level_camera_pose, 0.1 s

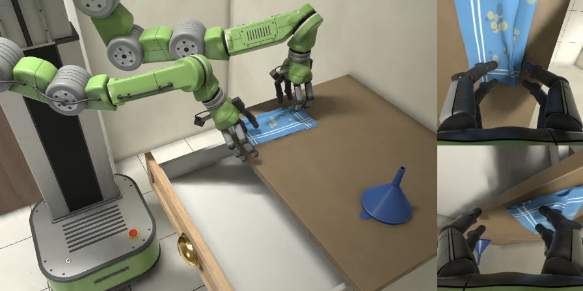R 84 695 785, 57 82 -3, 8 -2 100, 97, tips 19 -56 147, 18 57 147, -18 56 147, -18 -56 147. L 220 684 940, 0 100 0, -49 0 87, 42, tips 18 29 147, 18 -29 146, -18 -29 146, -18 30 146. Camera 1544, 0 67 74, 100 0 0
R521674446557582497508498600097t500500500i500500500m500500500r500500500 L555671485500600500451500587042t500500500i500500500m500500500r500500500

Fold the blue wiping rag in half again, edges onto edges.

R521674446557582496508499600097i500499500 L553667485500600500459500591042
